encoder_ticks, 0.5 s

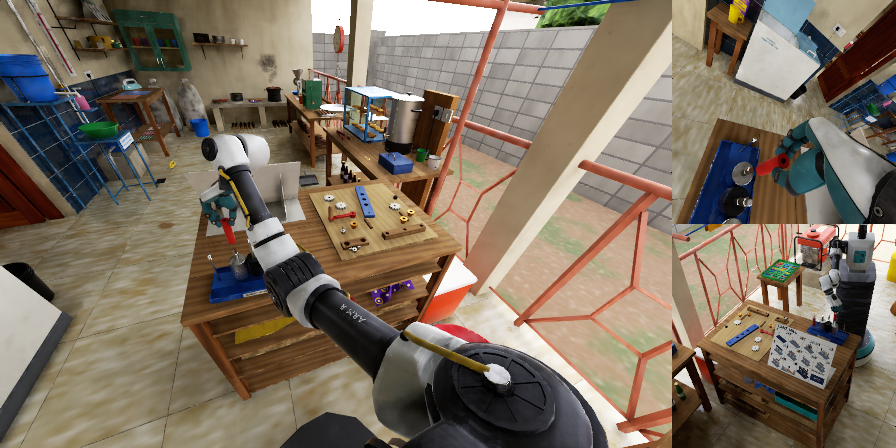R joints 65 0 71 27 -104 -34, 655 -151 1044, 0 0 -100, 68 74 0, 14, tips 15 30 124, 23 59 125, 6 58 125, -10 43 56, -22 41 51. Torso joints 320. Base. Head -40 36. Camera 88 -60 1432, 59 -52 -62, -64 -76 4
2787,2046,2854,2352,863,1660,14,15,30,124,23,59,125,6,58,125,-10,43,56,-22,41,51,320,0,0,2048,1592,2452

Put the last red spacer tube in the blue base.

2806,1961,2782,2298,916,1638,1,16,43,120,22,52,123,6,53,122,-10,43,56,-21,41,51,320,0,0,2048,1592,2452
